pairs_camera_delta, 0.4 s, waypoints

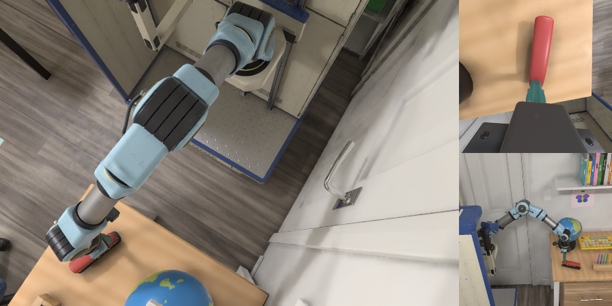R -325 232 998, 1 23 97, -65 -74 18, 0. Camera 1818, 0 -22 -97

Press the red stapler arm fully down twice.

position x=-1 y=+2 z=+15 rotation rx=+0.2 ry=-0.1 rz=+0.2
